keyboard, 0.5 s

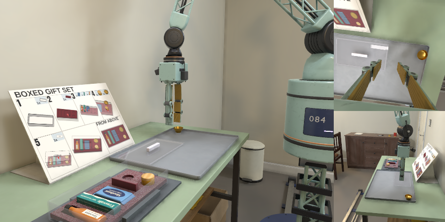R 28 219 1070, -1 100 -2, 49 2 87, 64. Base. Camera 328, 0 17 99, 100 1 0

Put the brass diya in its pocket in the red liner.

> d21 f7 w113
